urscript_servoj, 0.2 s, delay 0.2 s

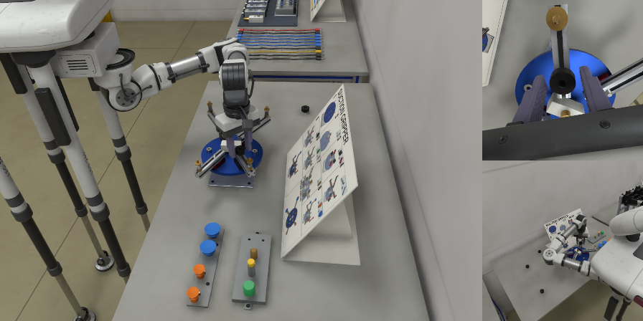R joints -31 94 72 119 79 104 147, 604 -191 146, 1 -1 -100, -84 -55 -1, 42. Torso joints 610. Base. Camera 661 -1060 820, -5 77 -63, 100 2 -5
servoj([-0.5448, 1.6326, 1.2516, 2.0696, 1.3703, 1.8108, 2.5742])
rq_move(157)
set_torso([0.610])
set_base([0.000, 0.000, 0.0000])

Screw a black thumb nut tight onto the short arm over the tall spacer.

servoj([-0.5529, 1.6685, 1.2735, 2.0691, 1.3524, 1.7790, 2.1824])
